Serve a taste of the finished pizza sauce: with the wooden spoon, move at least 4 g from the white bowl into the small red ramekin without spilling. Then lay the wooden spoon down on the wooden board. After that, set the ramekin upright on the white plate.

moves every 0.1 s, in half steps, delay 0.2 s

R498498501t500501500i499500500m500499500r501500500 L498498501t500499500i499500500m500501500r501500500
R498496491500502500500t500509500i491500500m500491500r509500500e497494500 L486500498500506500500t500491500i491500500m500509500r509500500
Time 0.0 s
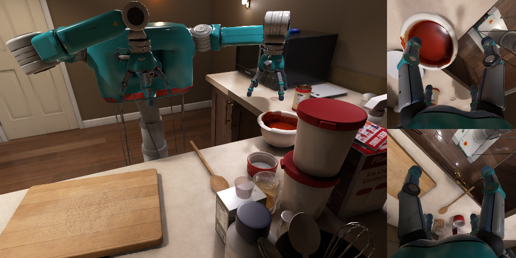C529 R463558414500600500594500533126t500427623i572500623m500572623r428500623e394525407 L564567439500600500406500467126t500573623i573500623m500427623r427500623e585529507

R498492474500504500500t500512500i488500500m500488500r512500500e496478501 L465504494500514500500t500488500i488500500m500512500r512500500
R502492459500508500500t500511500i489500500m500489500r511500500e492466503 L442510489500522500500t500489500i489500500m500511500r511500500
R508494447500510500500t500508499i490500499m500490499r510500499e499464506 L422518486500530500500t500492500i489500500m500511500r511500500
R509492448499510498500t500506500i489500500m500489500r510500500e501478504 L411518482500536500500t500494500i489500500m500511500r511500500
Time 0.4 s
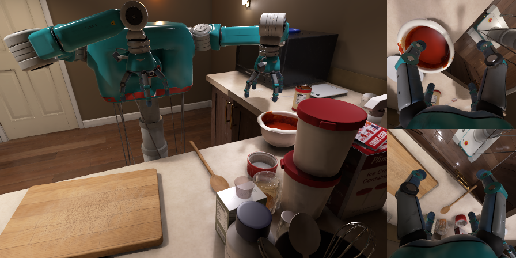C529 R463558410500600500595500531112t500437624i562500624m500562624r438500624e393523407 L559569438500600500404500474112t500563623i563500624m500437624r437500624e585530505

R504492462499506498500t500505500i489500500m500489500r511500500 L406518481500536500500t500495500i489500500m500511500r511500500
R499494478500504500500t500505500i488500500m500488500r512500500 L406518481498536501500t500495500i489500500m500511500r511500500
Rt500507500i489500500m500489500r511500500 L410516483498536501500t500494500i489500500m500511500r511500500e469504446
Rt500508500i489500500m500489500r511500500 L410520483500536500500t500492500i489500500m500511500r511500500e464496445
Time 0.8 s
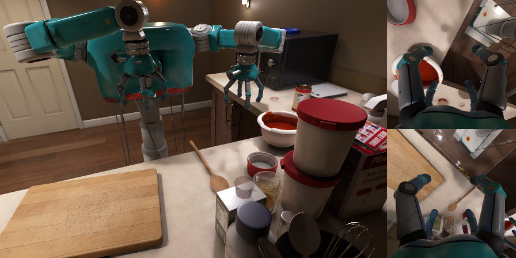C529 R464557400500600501597500525092t500445623i550500623m500550623r449500623e394518408 L539574434500600500400500500092t500555624i550500623m500449623r450500623e580534494

Rt500508500i488500500m500488500r512500500 L406526481500536500500t500491500i488500500m500512500r512500500e458504441
Rt500508500i488500500m500488500r512500500 L403534478498536501500t500491500i488500500m500512500r512500500e449522438
Rt500509500i494500500m500494500r505500500 L404546479500532500500t500491500i495500500m500505500r505500500e445532441
Rt500512500i495500500m500495500r505500500 L413546481498524501500t500488500i495500500m500505500r505500500e447526450
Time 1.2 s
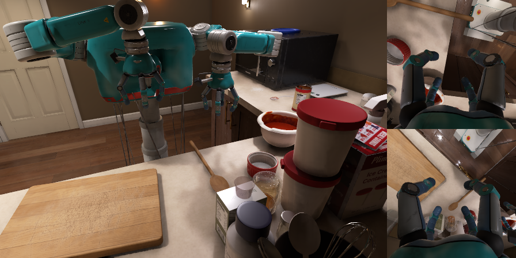C529 R464557400500600500597500525069t500454623i537500624m500537624r463500624e394517408 L519580429500600500404500528070t500545624i538500624m500462624r462500624e572535481

Rt500506500 L422554489500516500500t500496499i497500499m500503499r503500499e448534457
Rt500509498i483500495m500483495r517500495 L441548492498508501500t500490497i482500494m500518494r518500494
Rt500504500i499500500m500499500r501500500 L464540495t500495500i498500500m500502500r502500500
Rt500510497i489500496m500489496r511500496 L483524498t500490497i488500496m500512496r512500496
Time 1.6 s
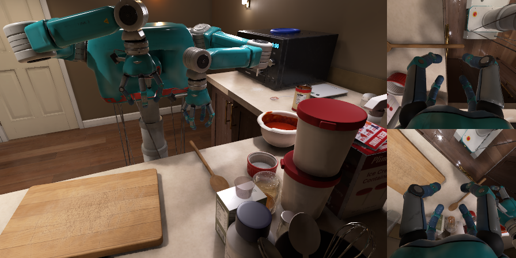C529 R464557400500600500597500525052t500465623i531500623m500531623r469500623e394518408 L501591425500600500410500543053t500535623i531500623m500469623r469500623e560542469

Rt500501501i507500502m500507502r493500502 L493508500t500482494i480500491m500520491r520500491
Lt500501501i506500502m500494502r494500502
Rr493500502 Li513500504m500487504r487500504
hold
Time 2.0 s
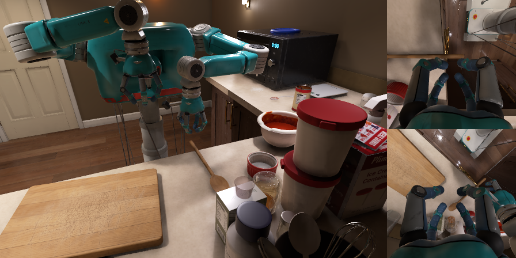C529 R464557400500600500597500525040t500472622i525500622m500525622r475500622e394518408 L497596425499600500410500543021t500520619i514500617m500486617r486500617e556545467

hold
hold
R498494504 L500494503
hold
R500496503
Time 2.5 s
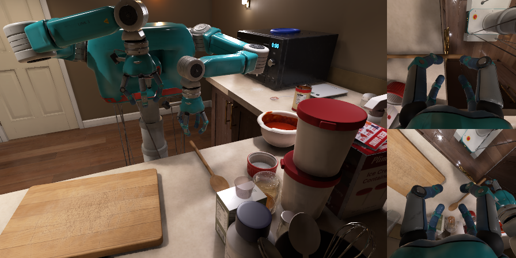C529 R464557400500600500597500525047t500470623i530500623m500530623r470500623e394518408 L497596425499600500410499543047t500530623i530500623m500470623r470500623e556545467

hold
hold
L501520504
L499542506
L499552506
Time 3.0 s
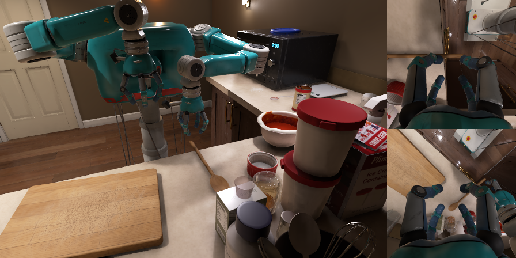C529 R464557400500600500597500525047t500470623i530500623m500530623r470500623e394518408 L497595425499600500410499543047t500530623i530500623m500470623r470500623e556545467

L501548502
L500542503
L498532504
L498516501
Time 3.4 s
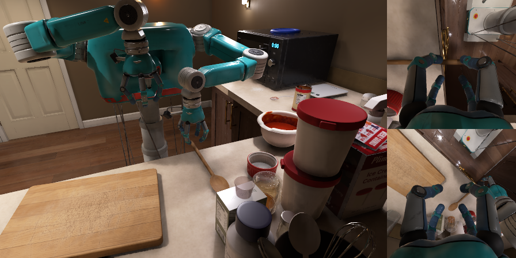C529 R464557400500600500597500525047t500470623i530500623m500530623r470500623e394518408 L498606425499600500410499543047t500530623i530500623m500470623r470500623e556551469

L498502501
hold
hold
L501498502t500496500i496500500m500504500r504500500
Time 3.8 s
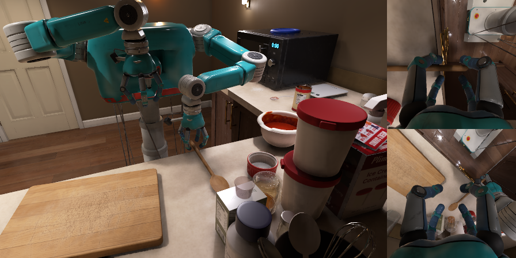C529 R464557400500600500597500525047t500470623i530500623m500530623r470500623e394518408 L497611425499600500410499543047t500530623i530500623m500470623r470500623e556553469

L501500502t500495500
Lt500495500i496500500m500504500r504500500
Lt500495500i496500500m500504500r504500500
L498498501t500495500i496500500m500504500r504500500
Lt500495500i496500500m500504500r504500500
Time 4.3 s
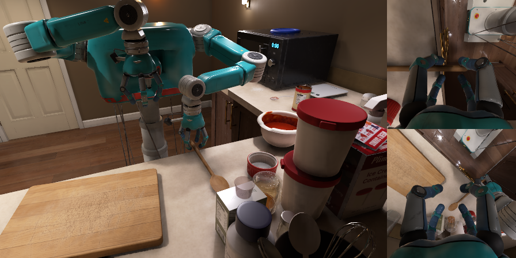C529 R464557400500600500597500525047t500470623i530500623m500530623r470500623e394518408 L498611425499600500410499543040t500526623i527500623m500473623r473500623e556553469

Lt500495500i496500500m500504500r504500500
Lt500495500i496500500m500504500r504500500
Lt500495500i496500500m500504500r505500500
Lt500495500i495500500m500505500r505500500
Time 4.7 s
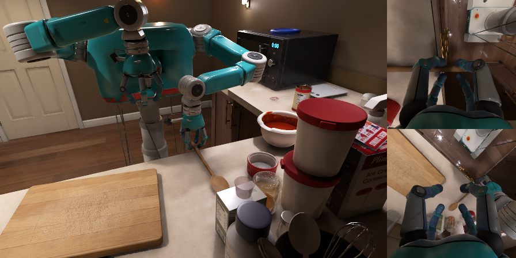C529 R464557400500600500597500525047t500470623i530500623m500530623r470500623e394518408 L497611425499600500410499543029t500520623i523500623m500477623r477500623e556553469

Lt500495500i495500500m500505500r505500500
Lt500495500i495500500m500505500r505500500
Lt500499500i495500500m500505500r505500500
Li495500500m500499500r499500500
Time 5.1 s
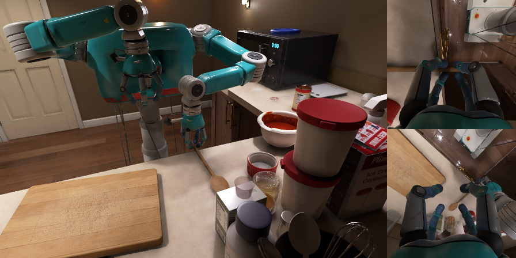C529 R464557400500600500597500525047t500470623i530500623m500530623r470500623e394518408 L497611425499600500410499543019t500514623i518500623m500482623r482500623e555553469

Lt500501499i495500500r499500499
Lt500498499i499500499m500502499r502500499
Lt500486493i483500490m500520490r521500490
Lt500477485i471500477m500532478r533500478
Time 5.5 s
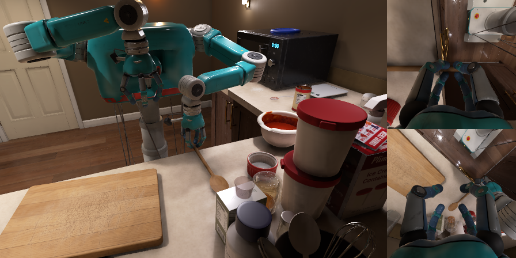C529 R464557400500600500597500525047t500470623i530500623m500530623r470500623e394518408 L497611425499600499410499543017t500514624i513500624m500483623r483500623e556553469

L500494503t500478485i469500476m500532477r533500476
L500478503m500533476r533500475
L500456503t500478485
L502442506
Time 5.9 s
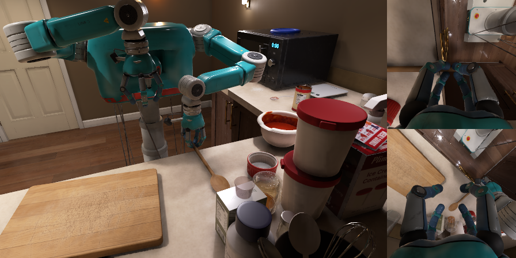C529 R464557400500600500597500525047t500470623i530500623m500530623r470500623e394518408 L497611425499600500410499543012t500510622i512500623m500485623r485500623e556553469

L507438512
L514434519
L518438524
L517448520
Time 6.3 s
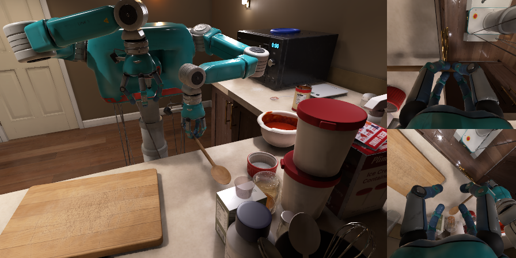C529 R464557400500600500597500525047t500470623i530500623m500530623r470500623e394518408 L498600427499600499410499543012t500510622i512500623m500485623r485500623e558547469

L514466512
L508482507
hold
hold
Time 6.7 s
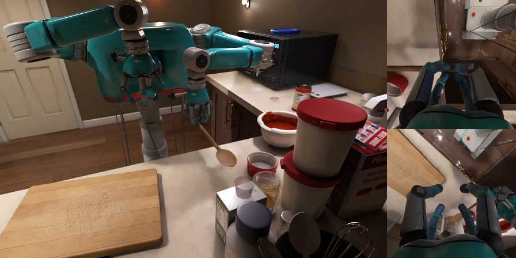C529 R464557400500600500597500525047t500470623i530500623m500530623r470500623e394518408 L502590430499600499410499543012t500510622i512500623m500485623r485500623e562542471

L498496501
hold
hold
L503484510503494500500
L506468518506486505500
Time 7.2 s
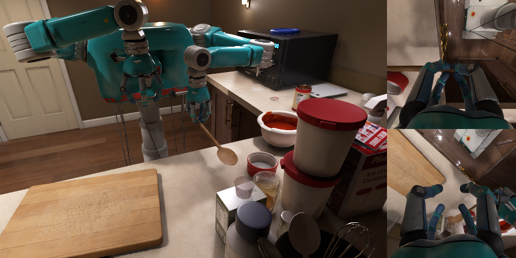C529 R464557400500600500597500525047t500470623i530500623m500530623r470500623e394518408 L502589430499600500410499543012t500510622i512500623m500485623r485500623e562541472

L510454523508478511500
L515444526511474514500
L519440526511472514500
L521440524511470514500
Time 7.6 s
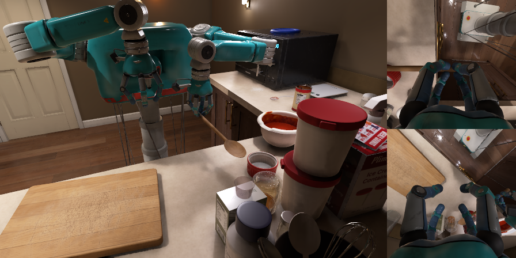C529 R464557400500600500597500525047t500470623i530500623m500530623r470500623e394518408 L504582434493600505405492531012t500510622i512500623m500485623r485500623e564539473

L525438524510470517500
L528438521509470518500
L532438519508470517500
L536440518508470517500
